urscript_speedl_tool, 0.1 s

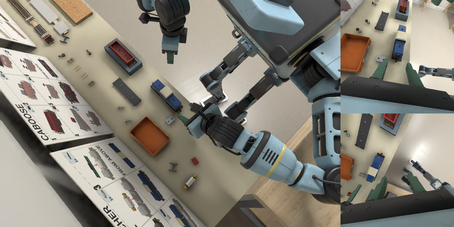R 10 741 483, 0 100 0, 11 0 99, 55. L 63 833 306, -49 68 54, 74 0 67, 49. Camera 888, 1 94 34, 100 -1 0

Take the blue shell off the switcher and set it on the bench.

speedl(in_tool([-0.013, -0.162, 0.031, -0.02, 0.04, 0.99]), a=5) # right
rq_move(126) # right
speedl(in_tool([0.000, 0.000, 0.000, 0.00, 0.00, 0.00]), a=5) # left
rq_move(142) # left
